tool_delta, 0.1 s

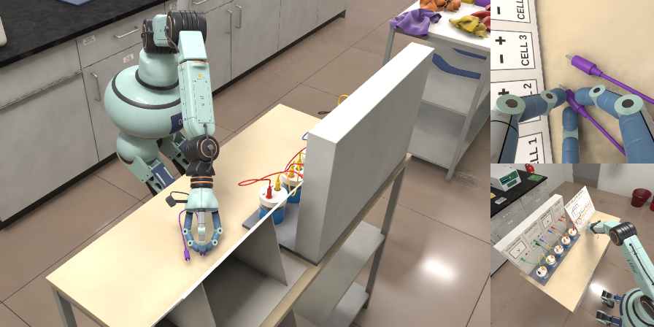R -88 969 903, 4 69 -72, -3 73 69, 13, tips 0 -16 145, 13 5 144, -13 5 145. Base. Camera 984, 1 61 79, 100 -2 0

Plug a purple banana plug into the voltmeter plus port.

R500502502500500500487t500505497i492498497m508498497
